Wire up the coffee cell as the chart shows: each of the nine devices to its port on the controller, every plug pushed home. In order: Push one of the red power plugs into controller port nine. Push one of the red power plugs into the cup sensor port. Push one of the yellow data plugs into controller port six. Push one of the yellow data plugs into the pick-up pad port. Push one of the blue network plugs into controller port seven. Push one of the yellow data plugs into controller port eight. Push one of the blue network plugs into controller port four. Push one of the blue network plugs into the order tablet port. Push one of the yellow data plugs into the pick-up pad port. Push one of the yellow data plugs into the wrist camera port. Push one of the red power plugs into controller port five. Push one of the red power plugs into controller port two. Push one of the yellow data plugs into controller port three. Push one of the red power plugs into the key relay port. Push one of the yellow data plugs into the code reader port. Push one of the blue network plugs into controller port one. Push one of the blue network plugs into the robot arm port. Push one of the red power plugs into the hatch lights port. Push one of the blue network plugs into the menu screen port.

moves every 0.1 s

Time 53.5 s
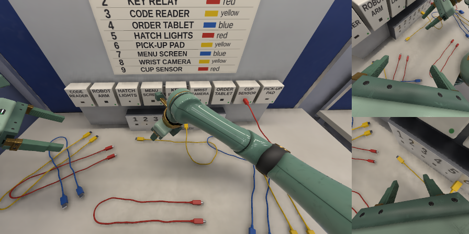C544 R485602334460587529559500581069e570585295 L421574312556577532550500413110e364539227 E497544

R481506499500483501500
R481507499500483501504
R482507499500483500500
R482507499500484500503
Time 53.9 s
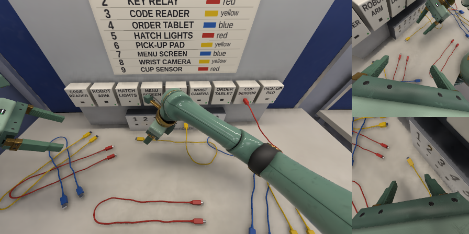C544 R477606334454587518537500593076e565585296 L421574312556577532550500413110e364539227 E497544

R482507499500484500500
R482507499501484501503
R484507500501485501500e483500498
R487508500500487500500
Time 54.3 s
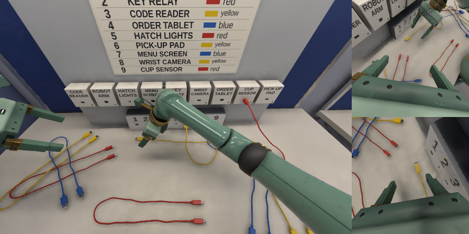C544 R470609334450586507514500599079e558585296 L421575312556577532550500413110e364540227 E497544

R490509501500491500500
R493509502500495500500
R497507502500497500500
R500504502501499500504
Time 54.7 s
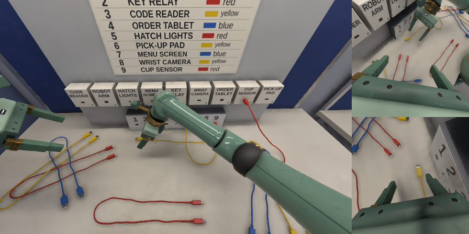C544 R467613335450587503506500600080e554585296 L421575312556577532550500413110e364540227 E497544

R500502501
R500501500500501500497
hold
hold
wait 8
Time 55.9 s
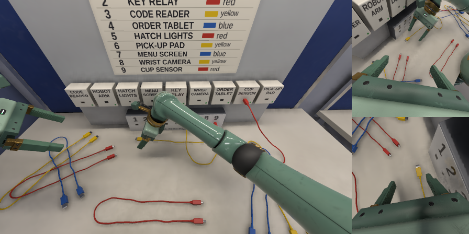C544 R467613335450587504507500600080e554585295 L421575312556577532550500413110e364540227 E497544

R500501500
R498503500
R496506500
R494509500
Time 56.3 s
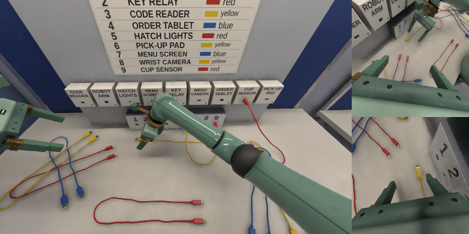C544 R466616335450587503507500600080e553585295 L421575312556577532550500413110e364540227 E497544

R493512501
R493514501
R492512500
R493511500
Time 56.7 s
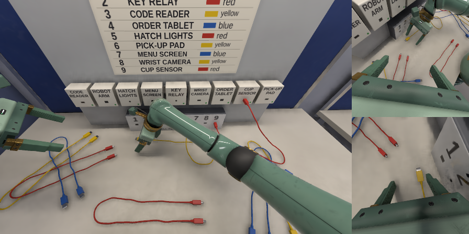C544 R463621336450587503507500600080e549586294 L421575312556577532550500413110e364540227 E497544

R495509500
R496507500
R498504501
R499502500
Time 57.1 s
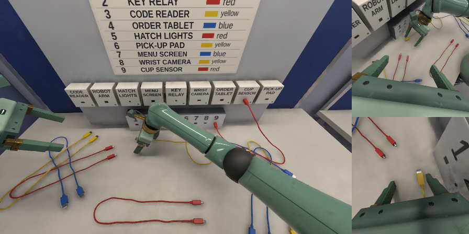C544 R461624336450587504507500600080e547587293 L421575312556577532550500413110e364540227 E497544

R499501500
hold
hold
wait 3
R501499499
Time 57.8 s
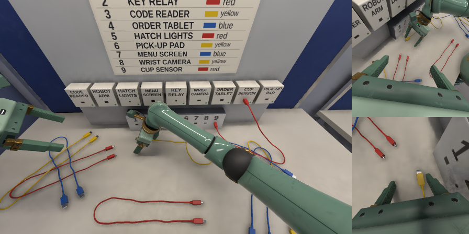C544 R461624336450587504507500600080e547587293 L421575312556577532550500413110e364540227 E497544

hold
hold
hold
R500500500500500500460
R500499500500500500460
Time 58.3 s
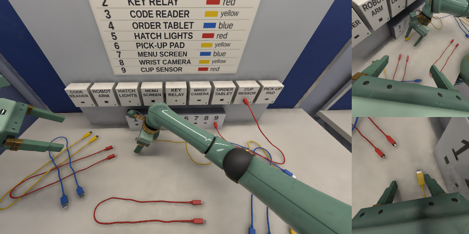C544 R461624336450587504507500600057e547587293 L421575312556577532550500413110e364540227 E497544

R500499499500500500460
R500499499500500500481
hold
hold
hold
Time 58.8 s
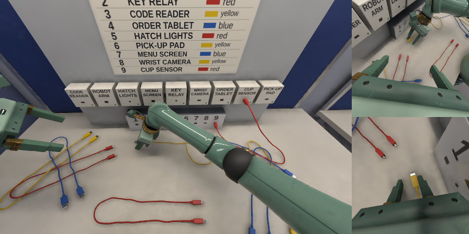C544 R461624336450587504507500600040e547587293 L421575312556577532550500413110e364540227 E497544

hold
hold
hold
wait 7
R501500500501500500504
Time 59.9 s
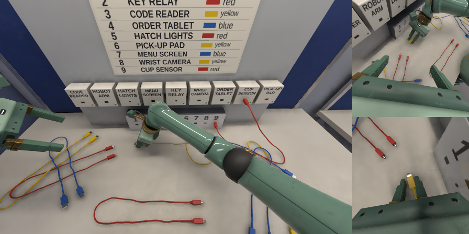C544 R461624336450587504507500600024e547587293 L421575312556577532550500413110e364540227 E497544

R502500500
R503500499500500500500
R503500499
R502500500
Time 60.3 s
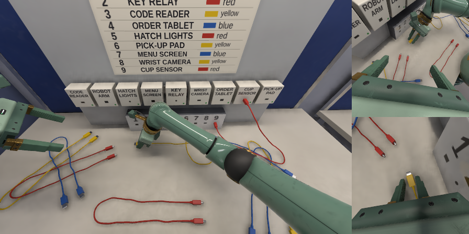C544 R462624336450587504507500600027e548587293 L421575312556577532550500413110e364540227 E497544

hold
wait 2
R500499499500500500473
hold
hold
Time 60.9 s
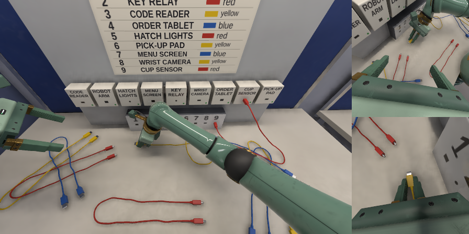C544 R462624336450587504507500600016e548587293 L421575312556577532550500413110e364540227 E497544

hold
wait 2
R500498499
R501495497500501500500
R501490494500503500500
